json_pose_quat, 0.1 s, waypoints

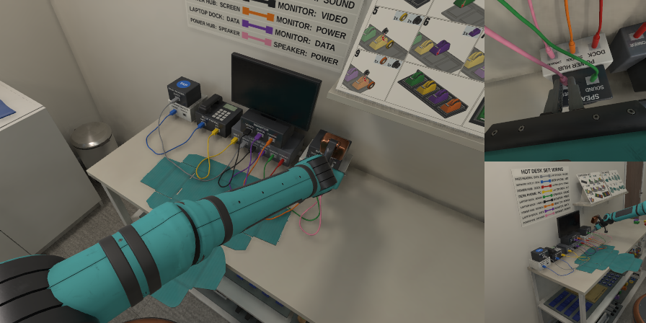R 824 -56 926, 76 11 -64, -14 99 0, 11. Camera 226 -213 1555, 53 43 -73, 66 -76 3
{"arm": {"position": [0.824, -0.056, 0.926], "rotation": [0.423, -0.062, 0.903, 0.030], "gripper": 0.011}}

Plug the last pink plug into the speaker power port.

{"arm": {"position": [0.827, -0.057, 0.927], "rotation": [0.423, -0.064, 0.903, 0.032], "gripper": 0.000}}
